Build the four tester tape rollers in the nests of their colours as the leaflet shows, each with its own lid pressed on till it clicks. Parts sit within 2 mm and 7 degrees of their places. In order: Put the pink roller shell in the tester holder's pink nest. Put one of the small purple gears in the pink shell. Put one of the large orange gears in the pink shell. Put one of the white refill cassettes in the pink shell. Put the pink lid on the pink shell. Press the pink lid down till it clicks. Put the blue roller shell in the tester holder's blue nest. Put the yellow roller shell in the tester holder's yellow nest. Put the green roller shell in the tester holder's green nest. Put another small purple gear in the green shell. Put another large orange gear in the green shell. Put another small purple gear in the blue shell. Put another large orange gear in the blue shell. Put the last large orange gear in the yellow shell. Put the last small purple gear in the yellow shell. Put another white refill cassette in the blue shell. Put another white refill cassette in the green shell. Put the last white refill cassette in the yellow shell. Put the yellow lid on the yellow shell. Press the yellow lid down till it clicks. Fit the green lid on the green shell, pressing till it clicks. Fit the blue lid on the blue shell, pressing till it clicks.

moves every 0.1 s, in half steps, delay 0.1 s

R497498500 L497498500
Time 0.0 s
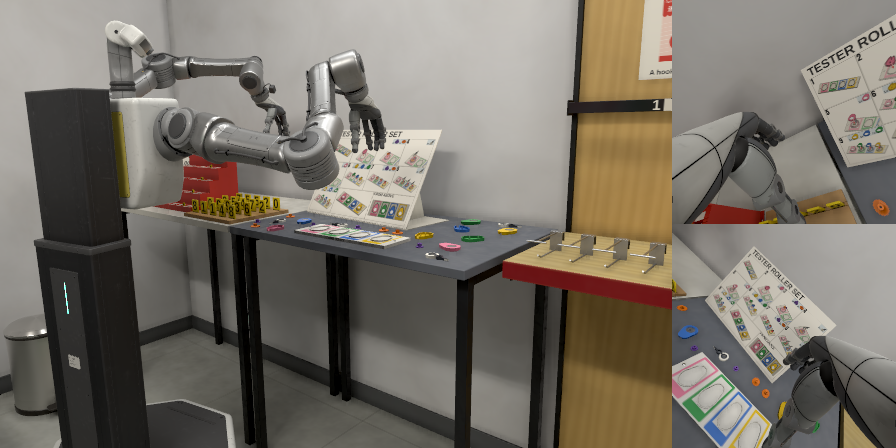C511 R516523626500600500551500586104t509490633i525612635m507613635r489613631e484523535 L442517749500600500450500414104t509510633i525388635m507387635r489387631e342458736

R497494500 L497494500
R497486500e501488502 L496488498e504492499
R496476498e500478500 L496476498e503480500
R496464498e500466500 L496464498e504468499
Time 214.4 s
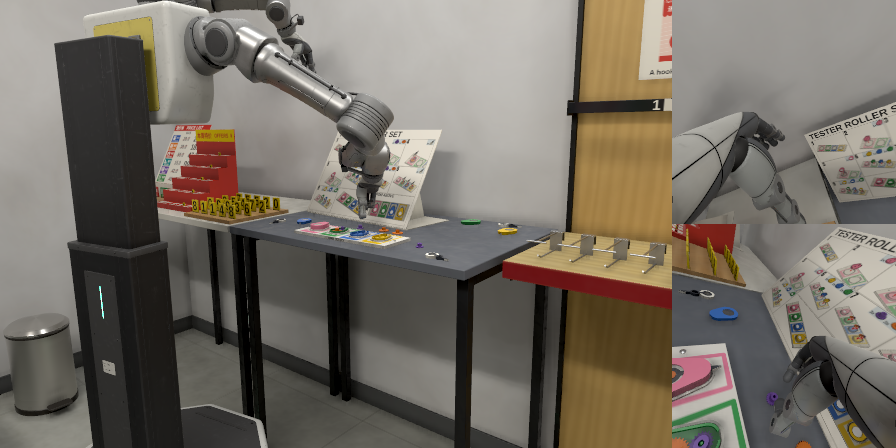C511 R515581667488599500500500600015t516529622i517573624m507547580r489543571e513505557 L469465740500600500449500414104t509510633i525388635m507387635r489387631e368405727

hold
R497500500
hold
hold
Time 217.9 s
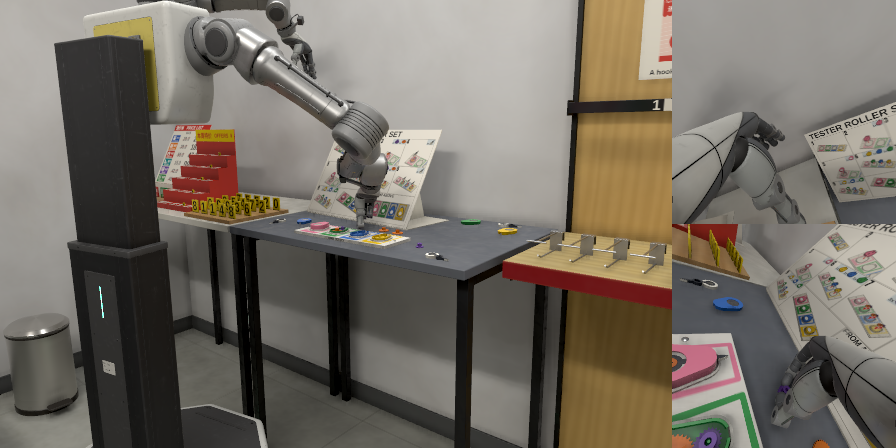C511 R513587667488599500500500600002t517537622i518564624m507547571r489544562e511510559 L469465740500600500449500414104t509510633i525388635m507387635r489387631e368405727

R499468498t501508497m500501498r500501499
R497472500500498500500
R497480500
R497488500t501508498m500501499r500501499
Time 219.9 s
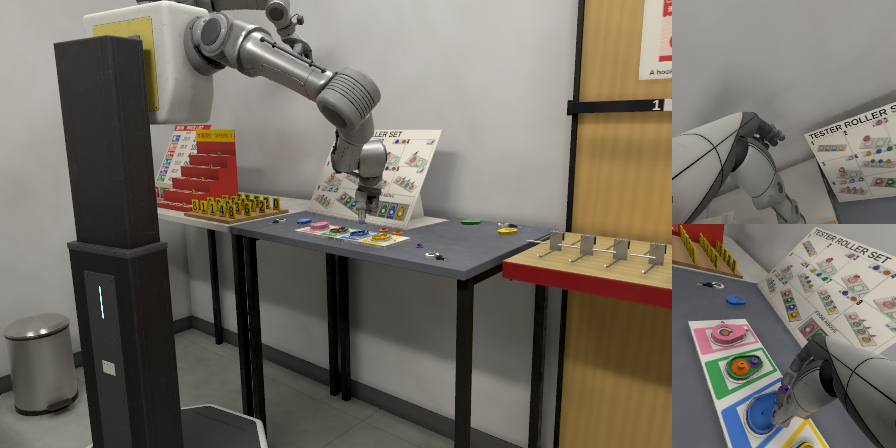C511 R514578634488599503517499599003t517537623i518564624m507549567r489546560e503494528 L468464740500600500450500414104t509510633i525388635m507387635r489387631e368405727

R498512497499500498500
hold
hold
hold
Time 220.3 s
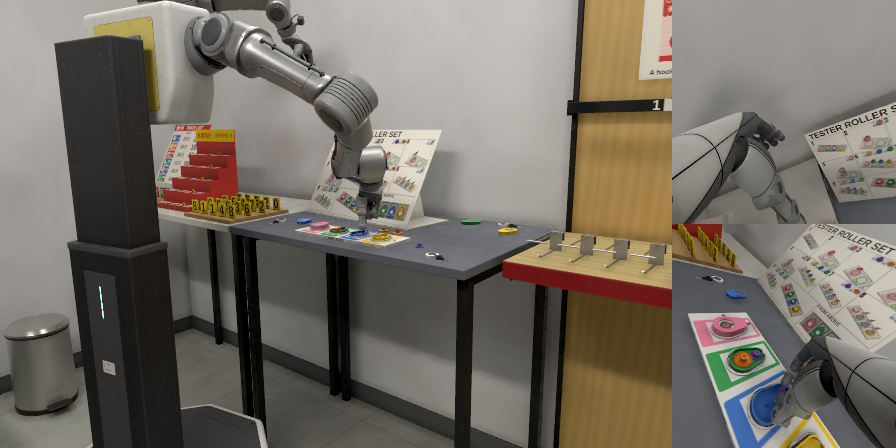C511 R515581633488599502518500598003t517537623i518564624m507549567r489546560e502495528 L469465740500600500449500414104t509510633i525388635m507387635r489387631e368405727

hold
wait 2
R496500501t500508497
R493502500
R494504499
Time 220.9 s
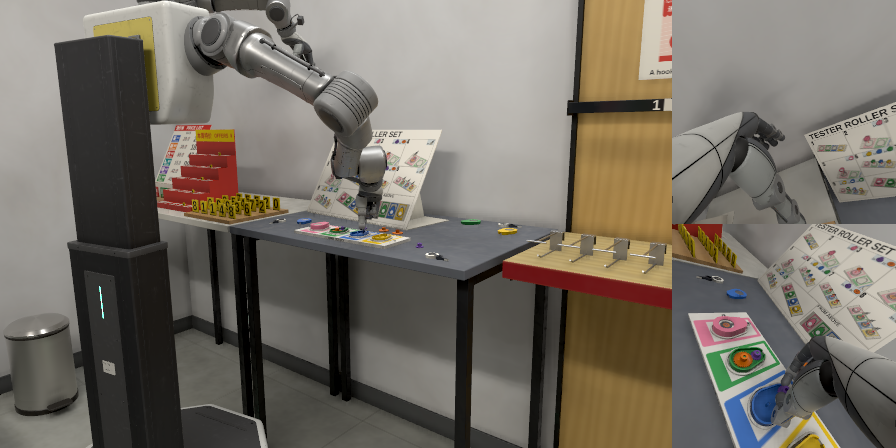C511 R515581633488599502518500598003t517537623i518564624m507549567r489546560e502496528 L469465740500600500449500414104t509510633i525388635m507387635r489387631e368405727

R496506498
R497506500
R497506500
Rt500508497
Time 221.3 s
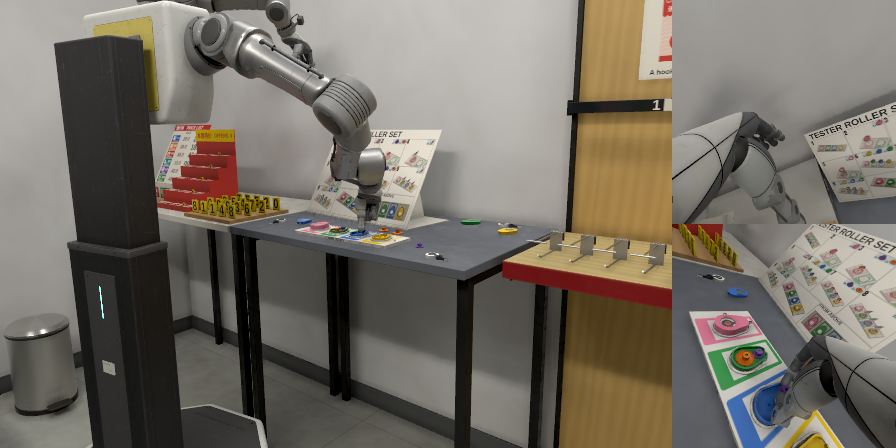C511 R514583633488599502518500598003t517537623i518564624m507549567r489546560e502497528 L469464740500600500449500414104t509510633i525388635m507387635r489387631e368405727

Rt500508497
hold
Rt500508497
Rt500506498i501494497
Rt500502499i500498499
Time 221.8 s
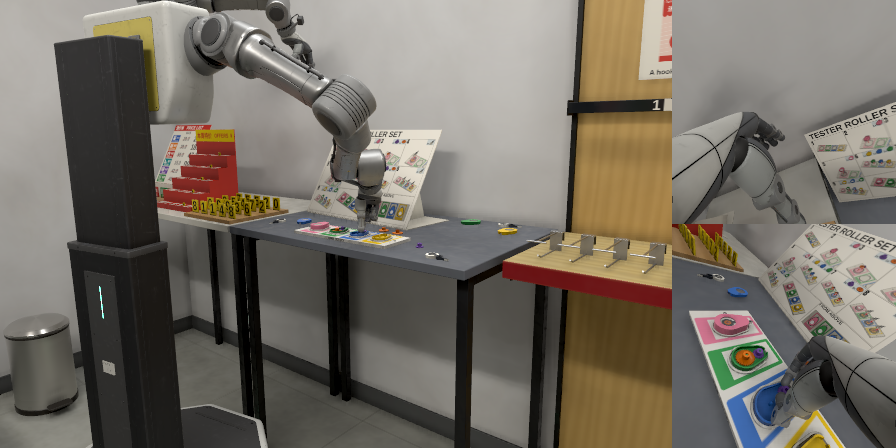C511 R514583633488599502518500598003t517537623i519564624m507549567r489546560e501497528 L468465740500600500449500414104t509510633i525388635m507387635r489387631e368405727

Rt500499500i500501500
hold
Rt500499500i500502500
Rt500498500
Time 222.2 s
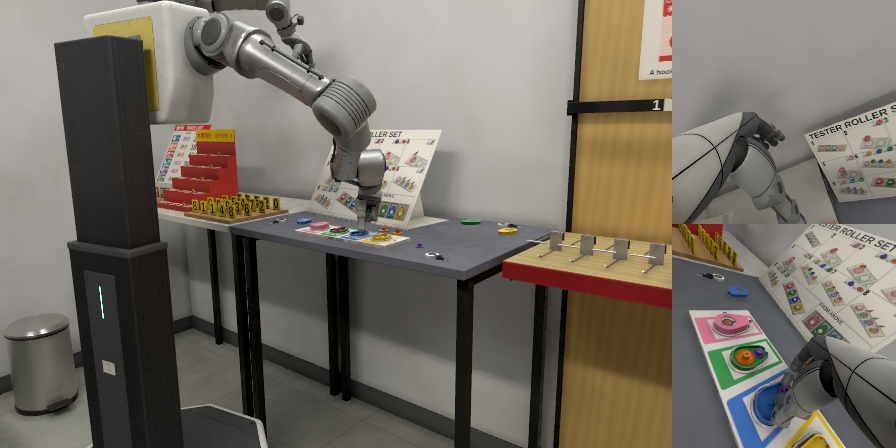C511 R514583633488599502517500598004t517536623i519564623m507549567r489546560e501497528 L469465740500600500449500414104t509510633i525388635m507387635r489387631e368405727

Rt499496500i499504501
Rt499496500i499506501
Ri499507501
hold
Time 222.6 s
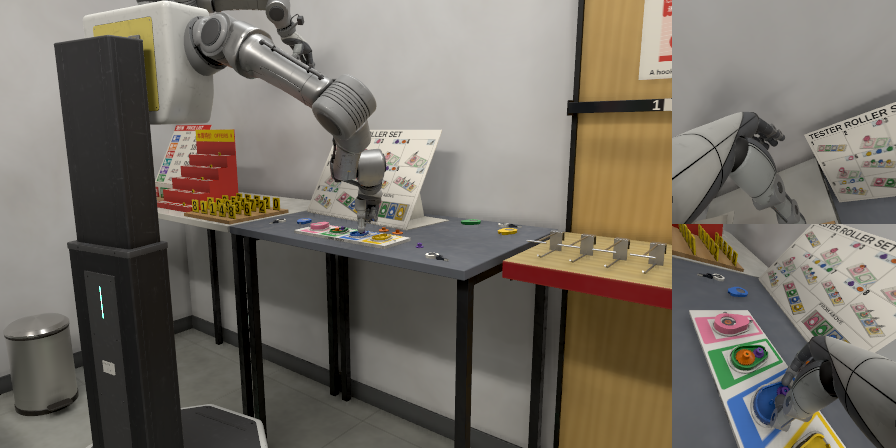C511 R514583633488599502518500598008t517533623i518566623m507549567r489546560e501497528 L469464740500600500449500414104t509510633i525388635m507387635r489387631e368405727

Ri499505501
Ri499503501
R497498500
R497496500
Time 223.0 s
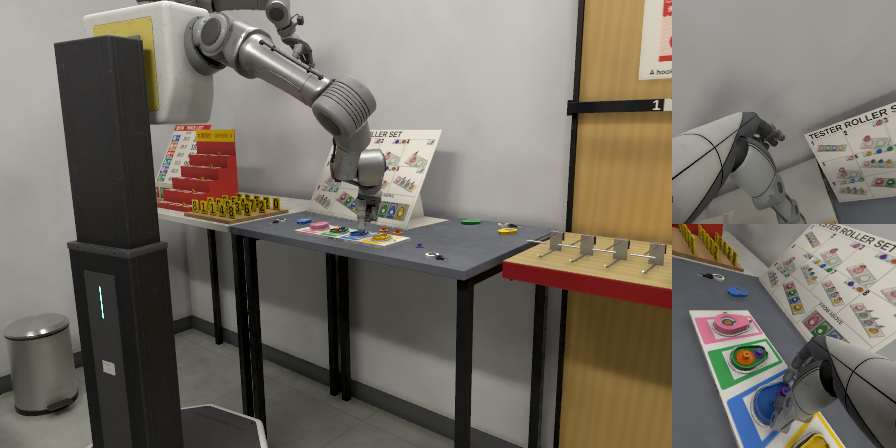C511 R514583633488599502518500598012t517532623i518571623m507549567r489546560e501497528 L468464740500600500449500414104t509510633i525388635m507387635r489387631e368405727

R497494500
R499488498i500500501
R500482500i500497500m500499505r500498504
R503476498m500499506r500499506
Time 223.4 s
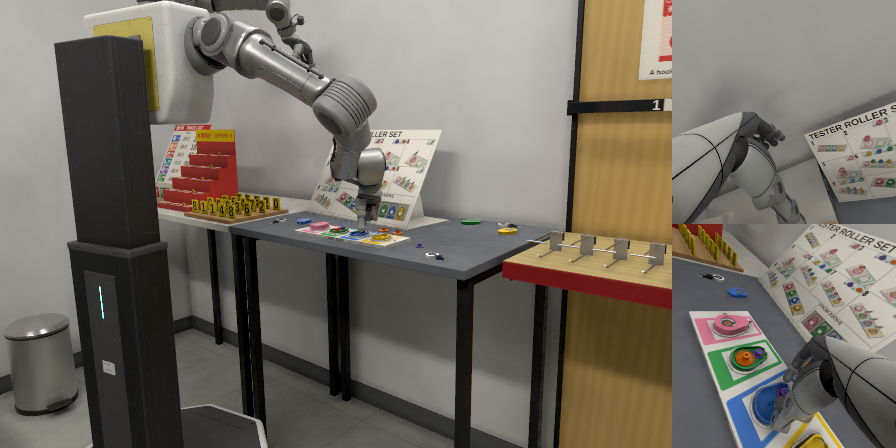C511 R514582633488599502518500598013t517532623i517573624m507549567r489546560e502496528 L469465740500600500449500414104t509510633i525388635m507387635r489387631e368405727

R508472497m500500506r500499506
R510474497i500499499m499500507r500499506
R509480499m499500506r500499505
R506488498m500500502
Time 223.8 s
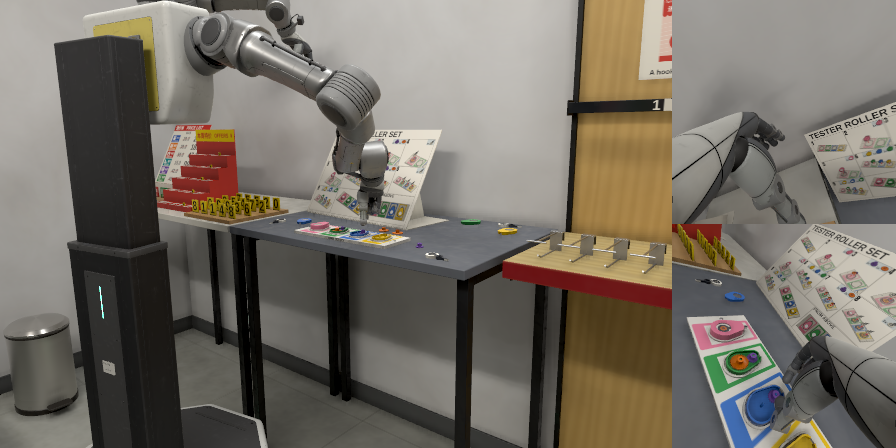C511 R516578633488599502518500598011t517532623i518570624m507548575r489544567e504492528 L468464740500600500449500414104t509510633i525388635m507387635r489387631e368405727

Rm500500502
Rm500500502r500500501
hold
hold
R502494506t500497499i500503500
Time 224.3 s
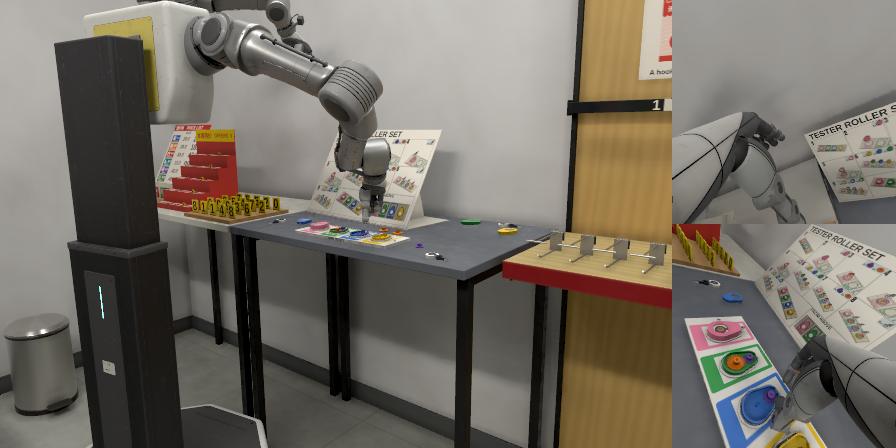C511 R517576632488599502518500598011t517532623i518570624m507547579r489544571e505490528 L469465740500600500449500414104t509510633i525388635m507387635r489387631e368405727

R509492516t499493500i499506500
R525490534500502500500t499492500i499508500
R539490554500504500500i499505500
R550494570500506500500
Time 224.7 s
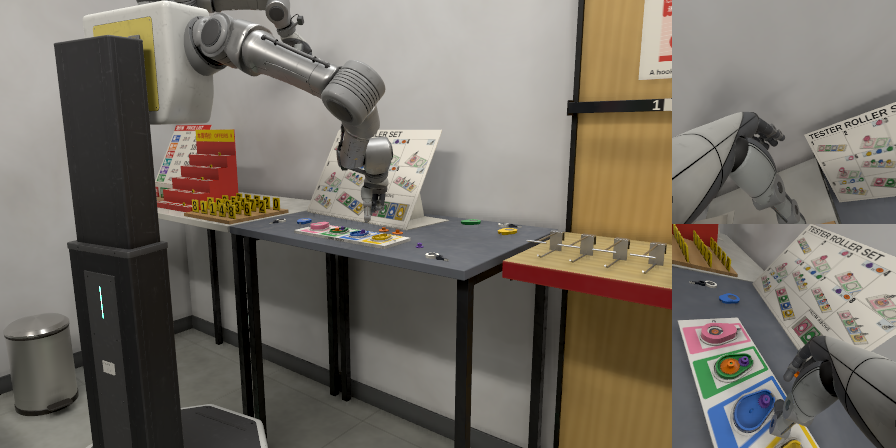C511 R520576636488599502518500598019t516526622i517576624m507547580r489544571e507491531 L468464740500600500450500414104t509510633i525388635m507387635r489387631e368405727

R555502576502506499500e524538571
R548512566502504499500e518540566
R537518552502504499500
R521520529
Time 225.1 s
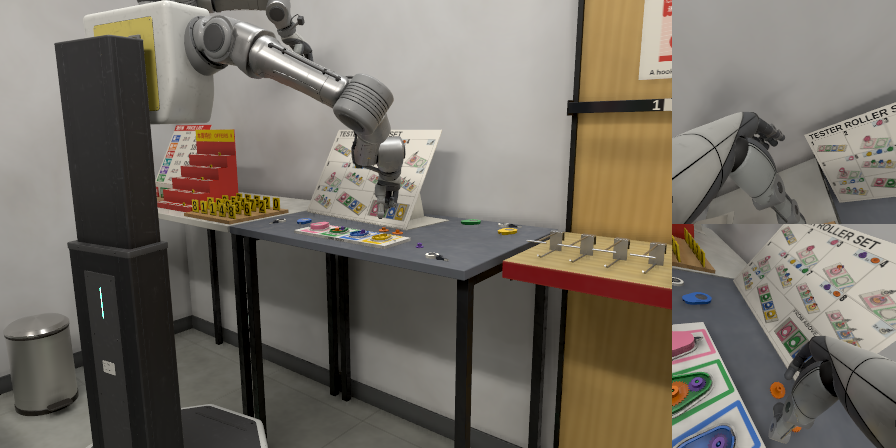C511 R531577651488599503521500598023t515523622i517578624m507547580r489544571e512497544 L469465740500600500449500414104t509510633i525388635m507387635r489387631e368405727

R508518514
R500514503
R497510500
hold
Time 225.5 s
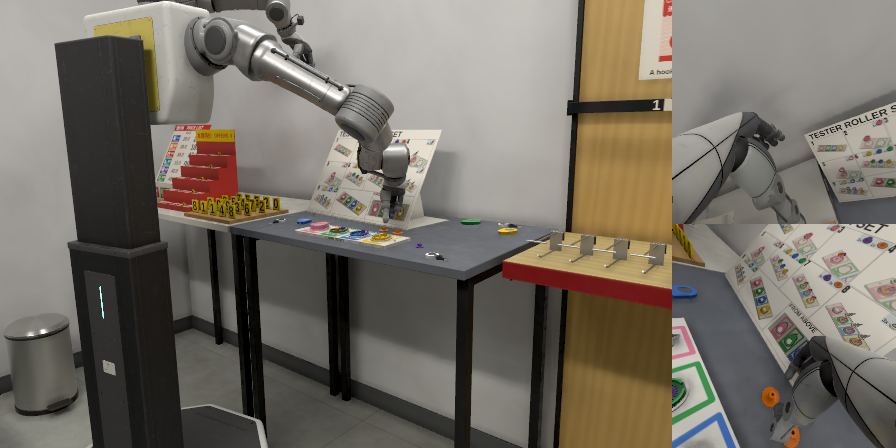C511 R534581655488599503522500597023t515523622i517578624m507547580r489544571e512501549 L469464740500600500449500414104t509510633i525388635m507387635r489387631e368405727

hold
hold
hold
hold
R493506500
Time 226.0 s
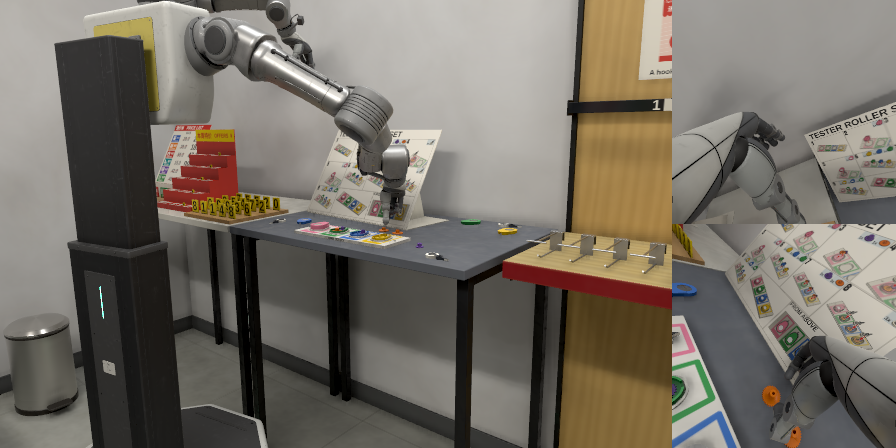C511 R534582655488599503523500597023t515523622i517578624m507547580r489544571e512501549 L469465740500600500450500414104t509510633i525388635m507387635r489387631e368405727

R488514501
R485520503
R485520503
R488518501
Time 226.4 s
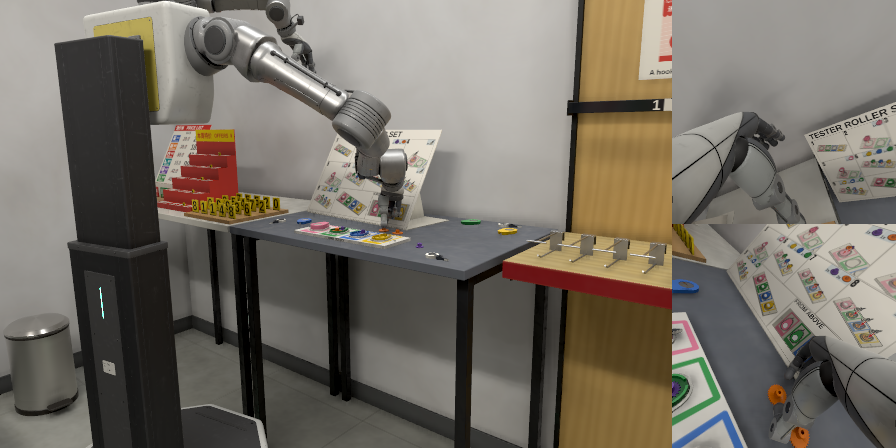C511 R532585655488599503523500597023t515523622i517578624m507547580r489544571e511504549 L469464740500600500449500414104t509510633i525388635m507387635r489387631e368405727

R494514499
R497508500
R497504500
hold
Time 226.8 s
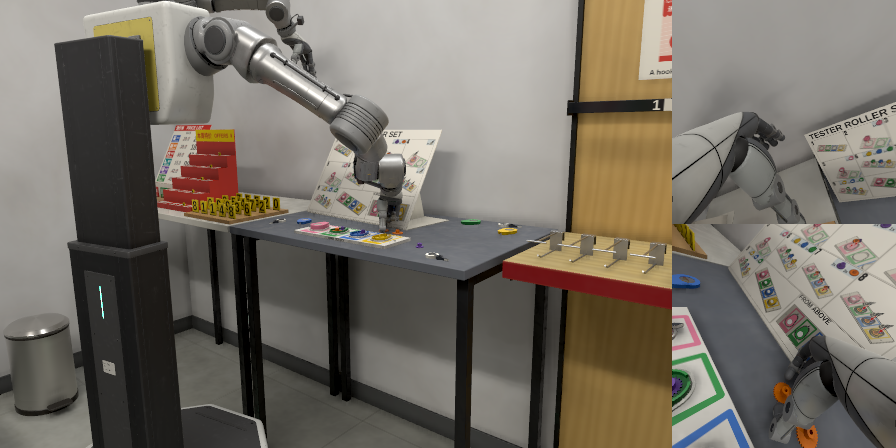C511 R531588656488599503523499597023t515523622i517578624m507547580r489544571e510506550 L468464740500600500449500414104t509510633i525388635m507387635r489387631e368405727

hold
Rt501504500i501496500
Rt501505500i501495500
Rt501505500
Rt501505500i500495500
Rt501505500i500495500
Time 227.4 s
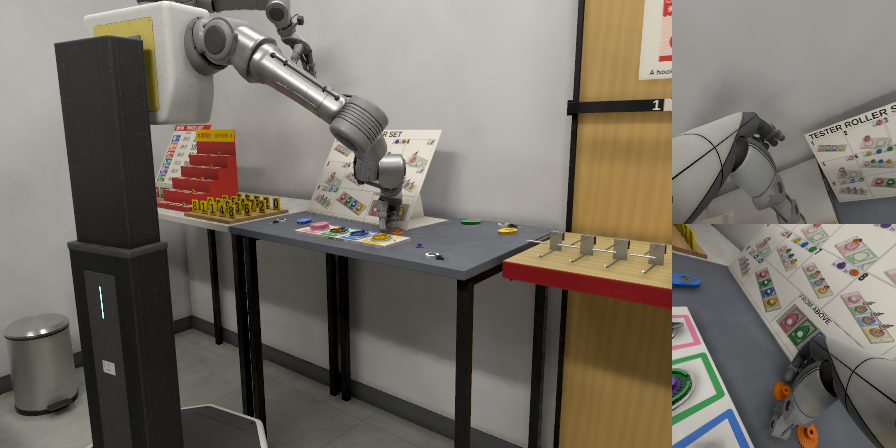C511 R531588656488599503523499597017t516527622i518574623m507547580r489544571e509506550 L469465740500600500449500414104t509510633i525388635m507387635r489387631e368405727

Rt501505500
Rt501505500i501496500
R497498500t500501500i500500501
R497494500t500503499i500496499m500500499r500500499
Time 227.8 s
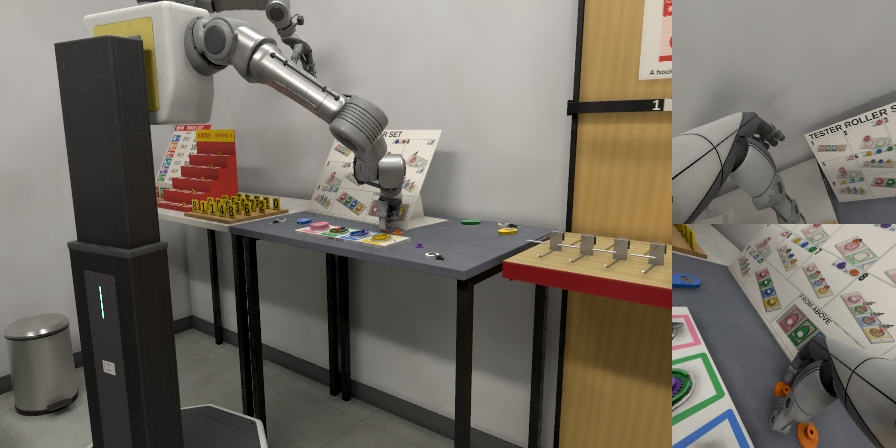C511 R531588656488599503523499597010t517532622i518570623m507547580r489544571e509506550 L468465740500600500449500414104t509510633i525388635m507387635r489387631e368405727

R497488500t500504498i500495498m500500497r500500497
R497478500t501505499i501494498m500500496
R497472500t500506499i501494498r500500497
R497468500t500507498i501493497m500500497r500500497
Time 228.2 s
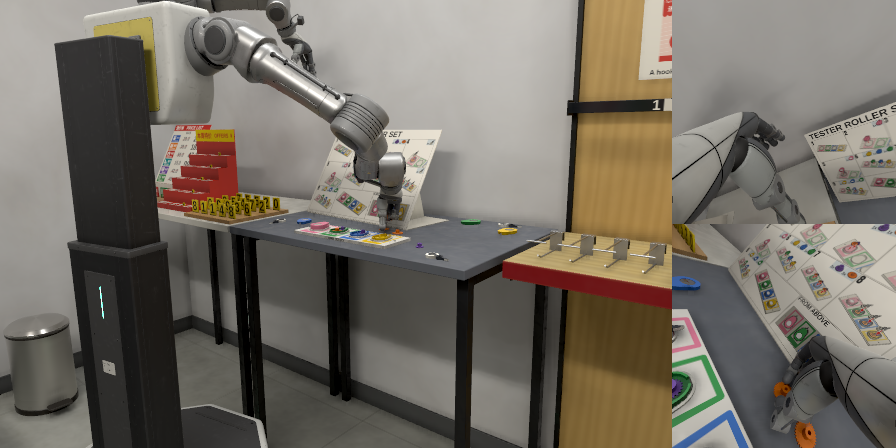C511 R531586656488599503523499597010t517532622i518570624m507547577r489544569e510505550 L469465740500600500449500414104t509510633i525388635m507387635r489387631e368405727

R497472500t501508497i501492497m500500497r500500497
R497480500t501509497m500500497r500500497
R497488500t501510497i502491496m500500497r500501497
R497494500t501511497i502490496m500500497r500501497
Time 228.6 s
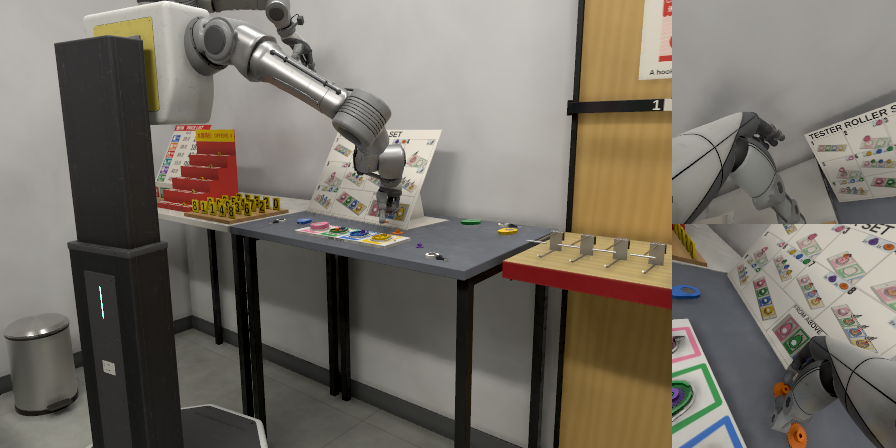C511 R531581656488599503523499597010t517532622i518569624m507547573r489544565e511503548 L468464740500600500449500414104t509510633i525388635m507387635r489387631e368405727

hold
Rt501511497i501489496m500501497r500501498
hold
R497494500
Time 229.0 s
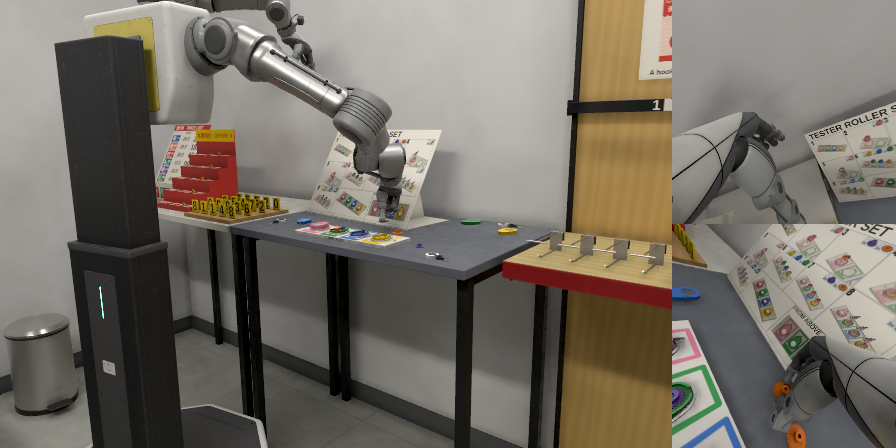C511 R531581656488599503523500597010t517533623i518570624m507548570r489545562e511502548 L469465740500600500449500414104t509510633i525388635m507387635r489387631e368405727

R497490500t501511496r500501499
R493484493
R483476480500498500500
R469472461500494500500
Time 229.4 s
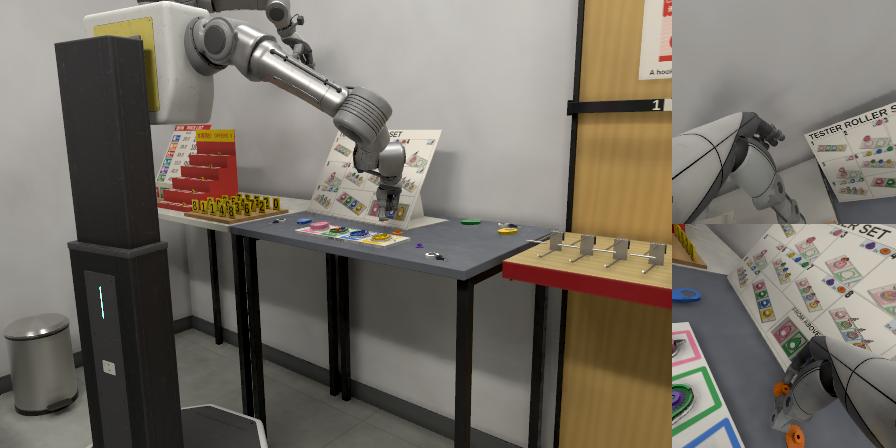C511 R531579655488599503523499597010t517533623i518570624m507548568r489546561e511501548 L469465740500600500449500414104t509510633i525388635m507387635r489387631e368405727

R452472441500488500500t501510497i502489495
R437482422500486500500
R428492411498484501500
R432506413498484501500
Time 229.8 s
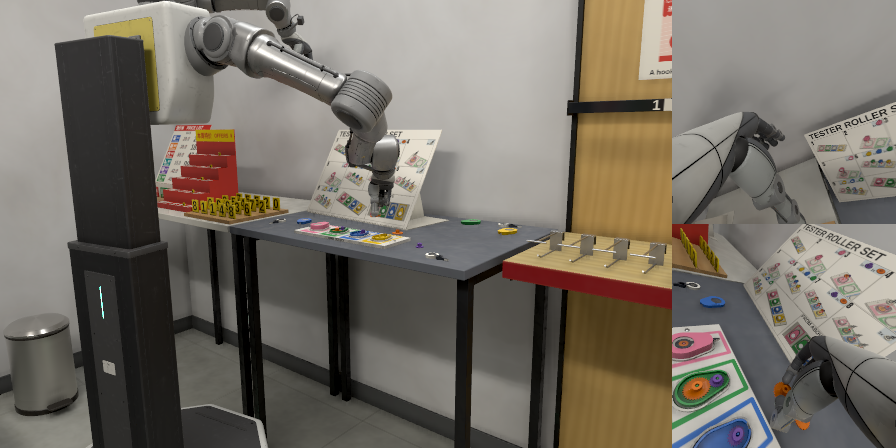C511 R523574644489599503516499599010t517533623i518570624m507548568r489547561e510493537 L469464740500600500449500414104t509510633i525388635m507387635r489387631e368405727

R444518429500486500500
R459526450
R477526472498496501500t501511496
R489522488t501511496
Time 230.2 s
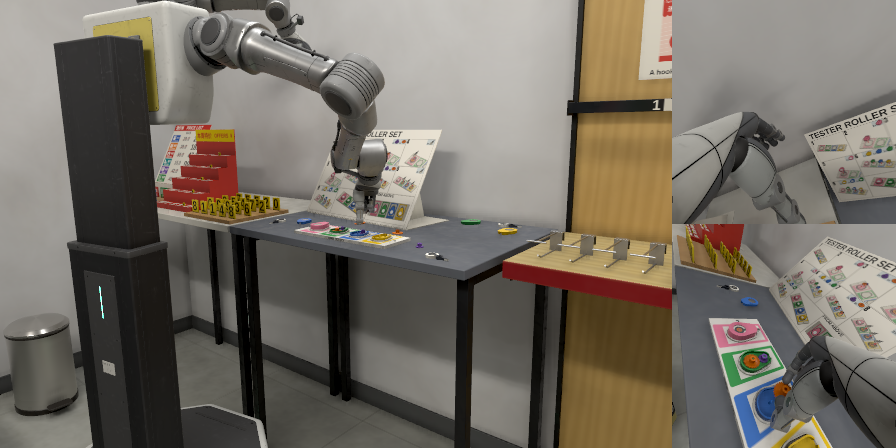C511 R511577629489599502507499600010t517533623i518569624m507548568r489547561e505487526 L468464740500600500450500414104t509510633i525388635m507387635r489387631e368405727

R495516496498498501500t501511496
R497508500t501511496
R497500500t501511496
Rt501510496
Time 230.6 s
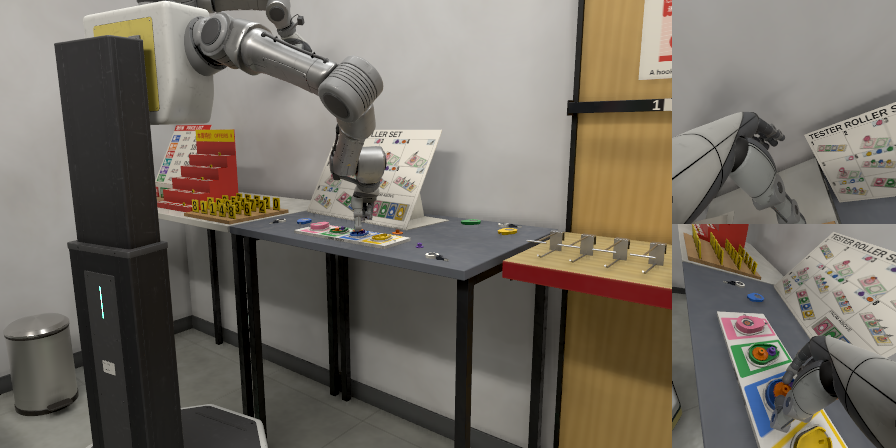C511 R511581628488599500506501600010t517533622i518570624m507548568r489547561e505488527 L469465740500600500449500414104t509510633i525388635m507387635r489387631e368405727

Rt501510497
hold
hold
Rt501511496
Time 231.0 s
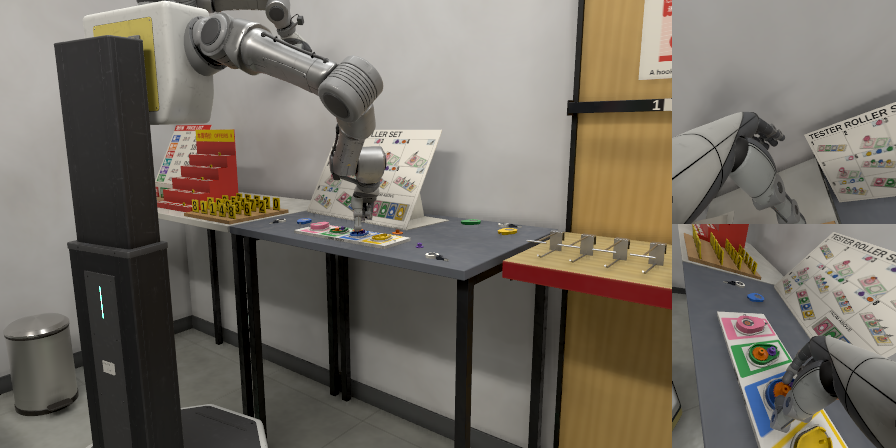C511 R510581628488599500506501600010t517533622i518569624m507548568r489547561e505488527 L468464740500600500449500414104t509510633i525388635m507387635r489387631e368405727

Rt501511496
R498498501t501511496
Rt501511497
Rt501511497
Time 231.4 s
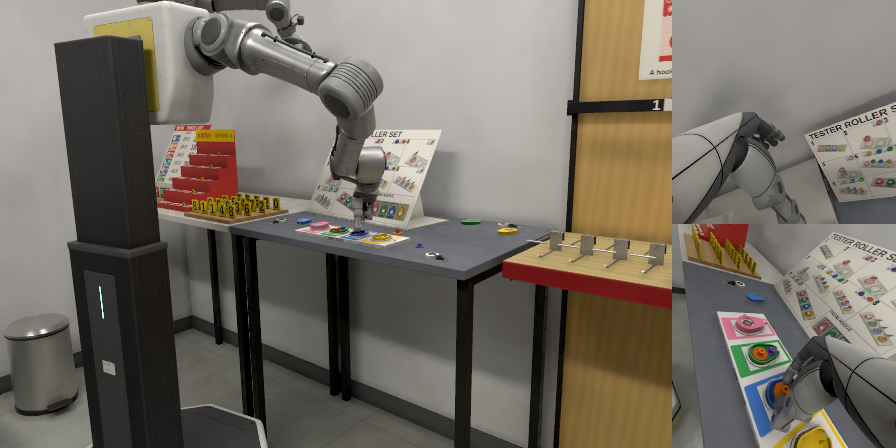C511 R511581628488599500506501600010t517533622i518570624m507548568r489547561e505488527 L469465740500600500449500414104t509510633i525388635m507387635r489387631e368405727

Rt501511497
Rt501511496
Rt501511496
R496498498t501511496
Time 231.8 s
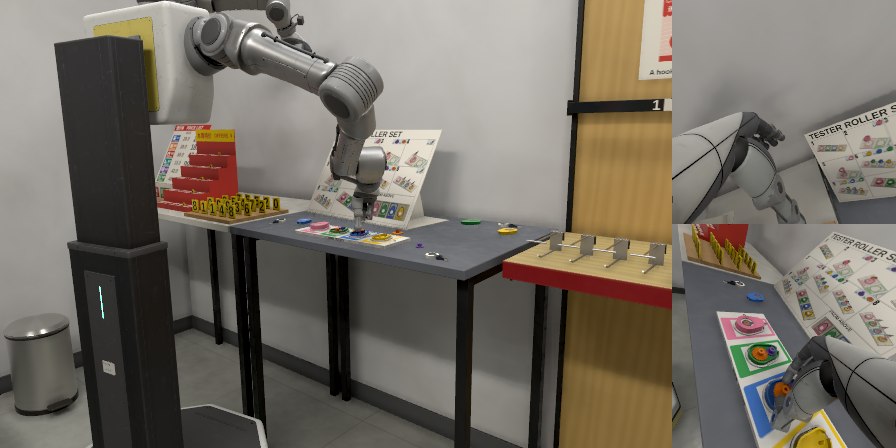C511 R511581628488599500506501600010t517533623i518569624m507548568r489547561e505489527 L469465740500600500449500414104t509510633i525388635m507387635r489387631e368405727

R496500498t501511496
R496504498t501511496
R497506500t501511496
R497508500t501510497
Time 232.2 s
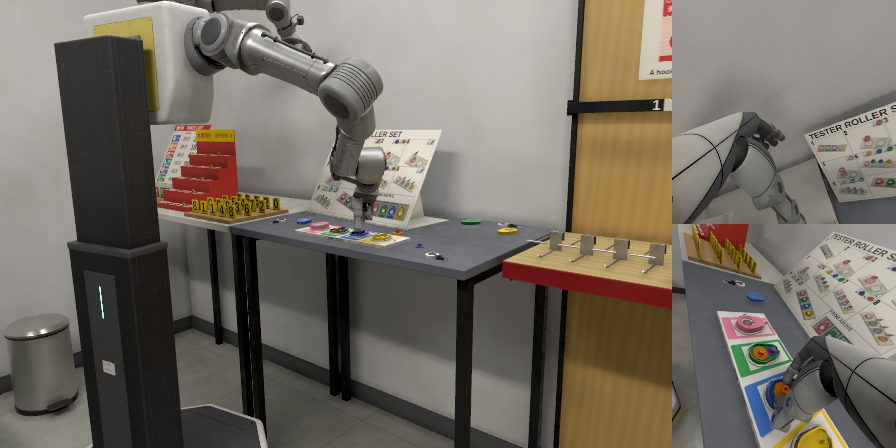C511 R510582628488599500506500600010t517533622i518570624m507548568r489547561e505489527 L469465740500600500449500414104t509510633i525388635m507387635r489387631e368405727

R499506498t501510497
R499504498t501510497
Rt501511496
Rt501511496
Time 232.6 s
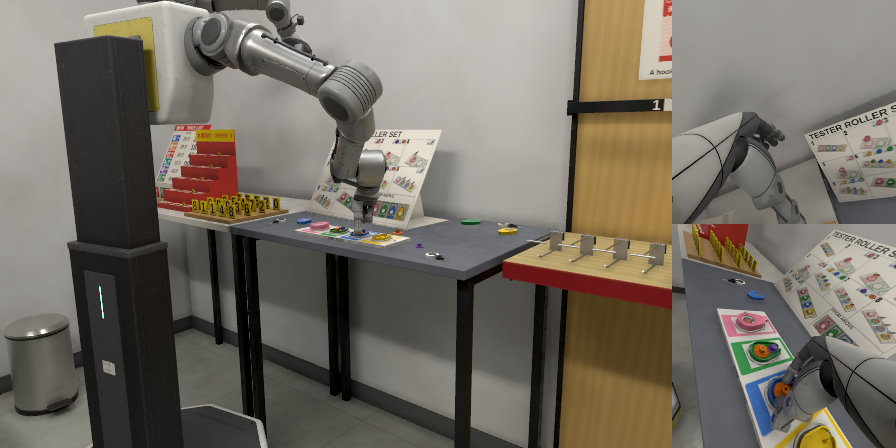C511 R511583628488599500506500600010t517533623i518569624m507548568r489547561e505490527 L469465740500600500449500414104t509510633i525388635m507387635r489387631e368405727

Rt501511496
Rt501510497
Rt501510497
Rt500505499i501494498
Rt500500499i500500501
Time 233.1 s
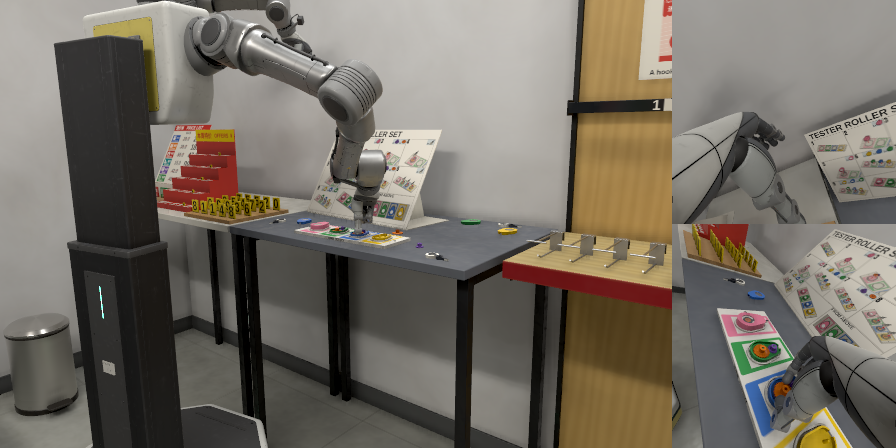C511 R511584628488599500506501600010t517533622i518570624m507548568r489547561e505490527 L469465740500600500449500414104t509510633i525388635m507387635r489387631e368405727

Rt500499500i500501500
hold
Rt500498500i500502499
Ri500503500
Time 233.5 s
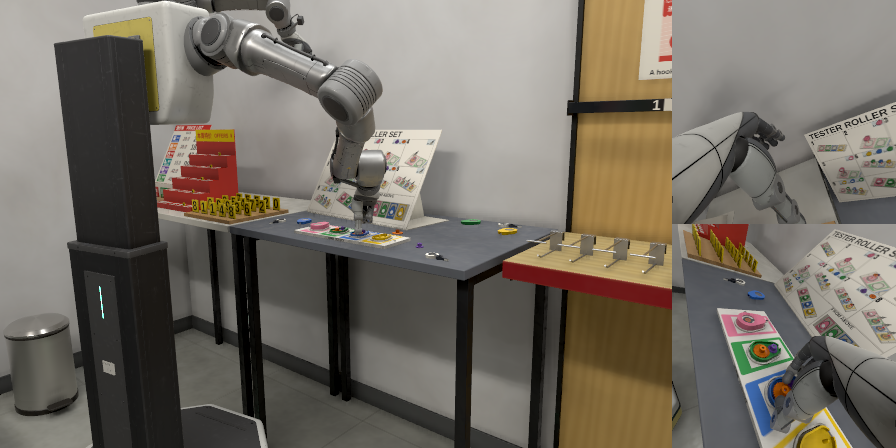C511 R511584628488599500506500600011t517532622i518570624m507548568r489547561e505490527 L469465740500600500449500414104t509510633i525388635m507387635r489387631e368405727

Rt499493500i499506500m500500501r500500501
Rm500499506r500498505
Rt499494500i499505500r500499506
Rm500500507r500499506
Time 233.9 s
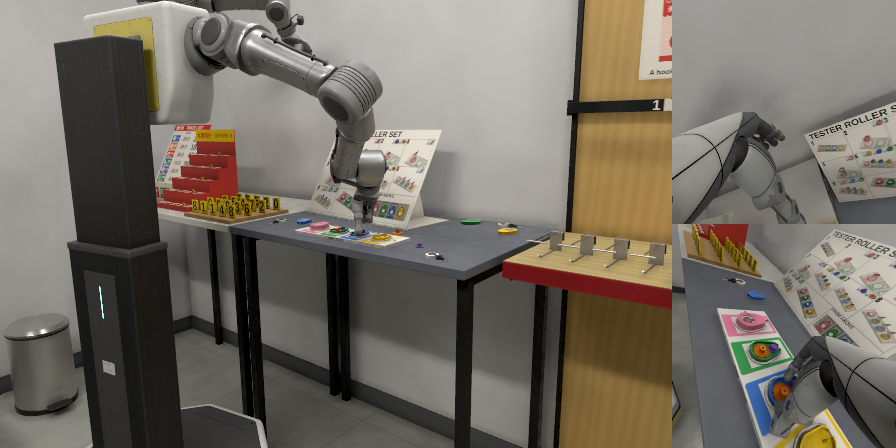C511 R511583628488599500506500600018t516527622i517574623m507547572r489545564e505490527 L468464740500600500449500414104t509510633i525388635m507387635r489387631e368405727

Rm500500506r500499505
R497498500t500501501m500500505r500498504
R497496500t500502500r500499503
R497494500
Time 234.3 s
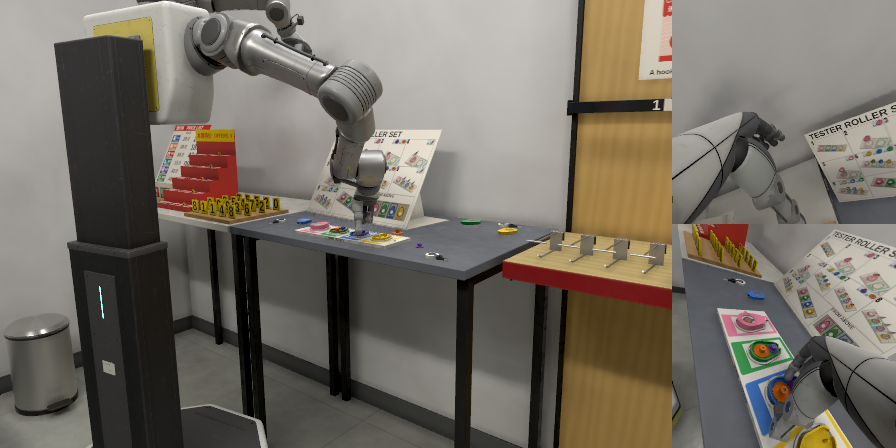C511 R511583628488599500506500600020t515525622i517576623m507547579r489543570e505490527 L469465740500600500449500414104t509510633i525388635m507387635r489387631e368405727

R497490500m500500501
R497484500i500499500
R502478499i500498500
R507472500
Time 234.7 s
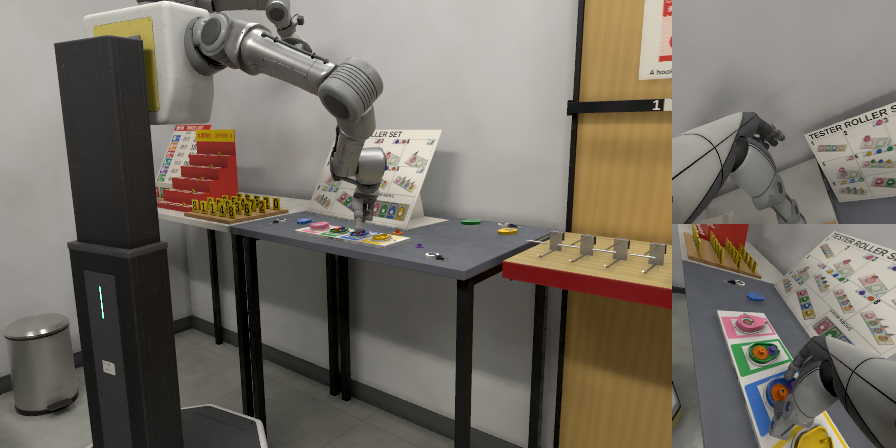C511 R511581628488599500506501600019t516526622i517576623m507547580r489544571e505489527 L469465740500600500449500414104t509510633i525388635m507387635r489387631e368405727

R510472500
R509478499
R506484498
R503490498
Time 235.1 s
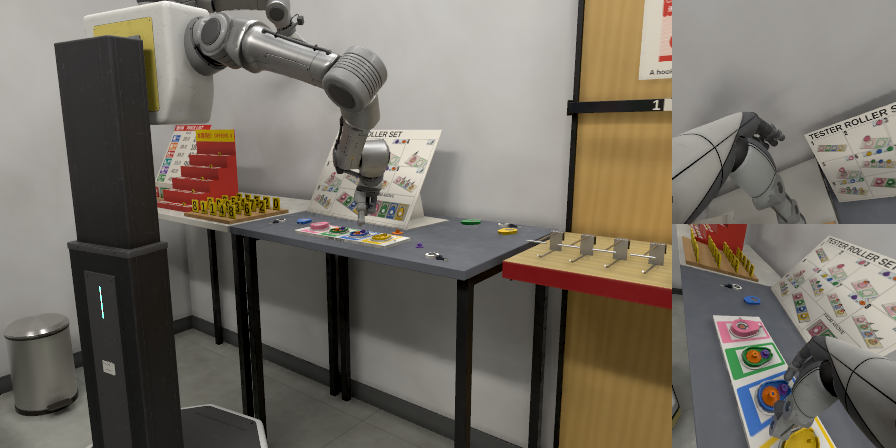C511 R513577628488599500506500600019t516526622i517575623m507547580r489544571e507484527 L469465740500600500449500414104t509510633i525388635m507387635r489387631e368405727

hold
hold
hold
R506494505502502499500t500497500i500503500
R521492512502506499500
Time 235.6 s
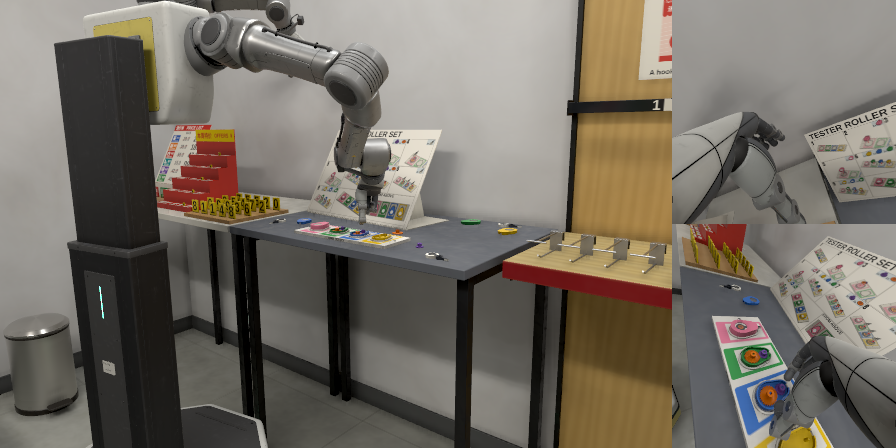C511 R514576628488599500506500600019t516526622i517575623m507547580r489544571e508482527 L469464740500600500449500414104t509510633i525388635m507387635r489387631e368405727

R543488526500510500500
R564488538500514500500
R584494548500516500500
R595502553500516500500
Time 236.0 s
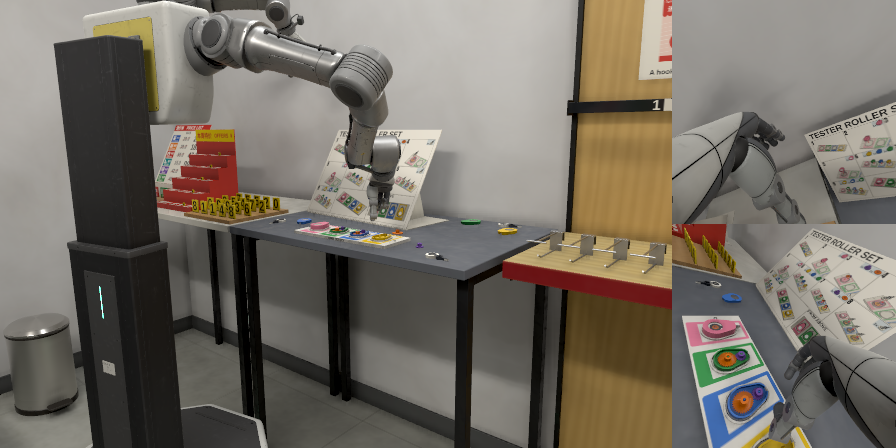C511 R524575634488599502514500599023t515523622i517578623m507547580r489544571e510483531 L468464740500600500450500414104t509510633i525388635m507387635r489387631e368405727

R588510550502514499500
R571518540500512497500
R542524524500508497500
R521522512
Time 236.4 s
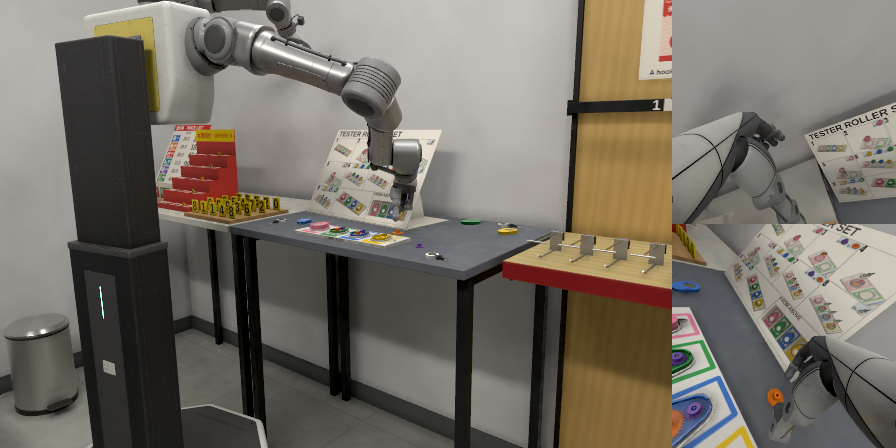C511 R542578644488599503523500597023t515523622i517578623m507547580r489544571e516487542 L469465740500600500449500414104t509510633i525388635m507387635r489387631e368405727

R504518502499502498500
R500510500
R497504500
R497500500502500499500
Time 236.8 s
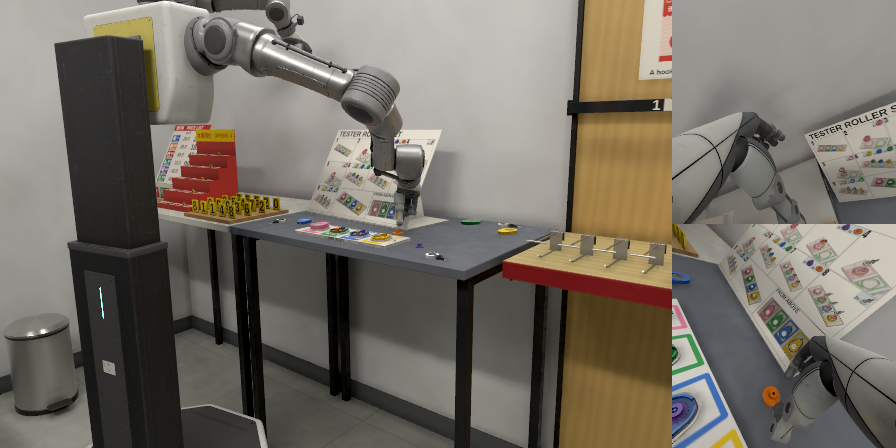C511 R543582645488599503524500597023t515523622i517578623m507547580r489544571e516491546 L468464740500600500449500414104t509510633i525388635m507387635r489387631e368405727

hold
hold
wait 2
R493504500
R487512502
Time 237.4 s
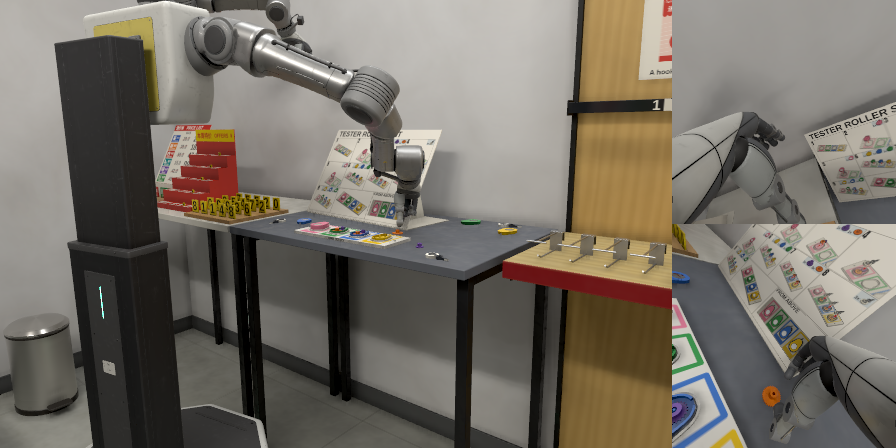C511 R543582645488599503524500597023t515523622i517578623m507547580r489544571e515491545 L469465740500600500449500414104t509510633i525388635m507387635r489387631e368405727

R484520502
R484522502
R488518501
R493512500
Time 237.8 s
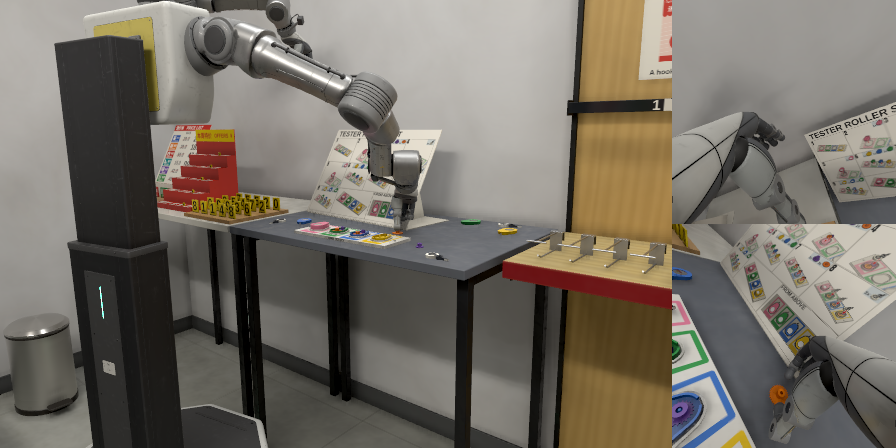C511 R541586645488599503524500597023t515523622i517578623m507547580r489544571e514495546 L469465740500600500449500414104t509510633i525388635m507387635r489387631e368405727

R494508499
R496506498
hold
hold
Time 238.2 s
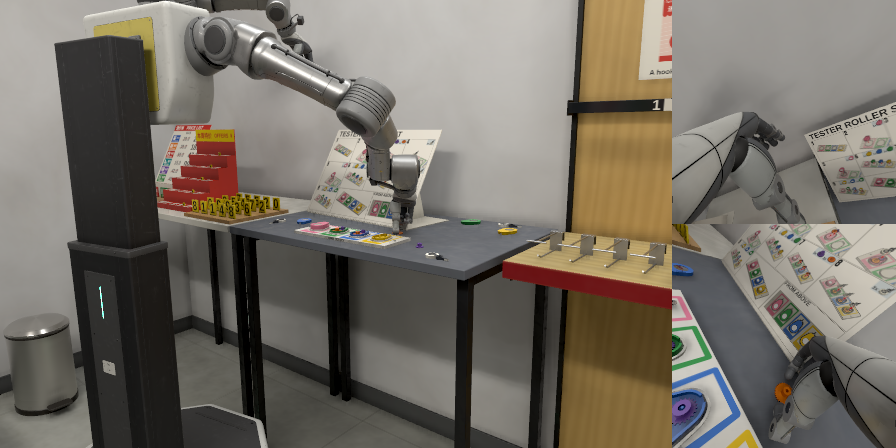C511 R540588645488599503524500597023t515523622i517578623m507547580r489544571e513497546 L469465740500600500449500414104t509510633i525388635m507387635r489387631e368405727

Rt500502500i499499500
Rt501505500i500496500
hold
Rt501504500i501496500
R497498500t501504501i501496501
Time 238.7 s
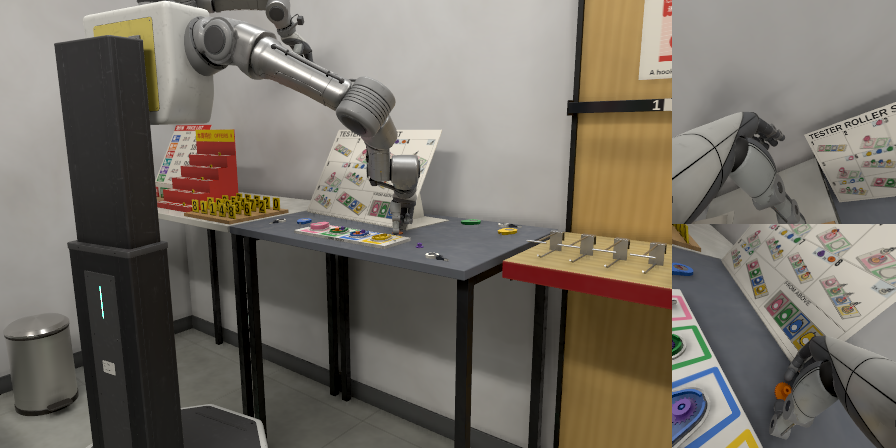C511 R540588645488599503524500597017t516528622i517575623m507547580r489544571e513497546 L469465740500600500449500414104t509510633i525388635m507387635r489387631e368405727

Rt500504501i500496501
Rt501504500i500496500
Rt501505500i500495500
R497496500t501506500i501495500
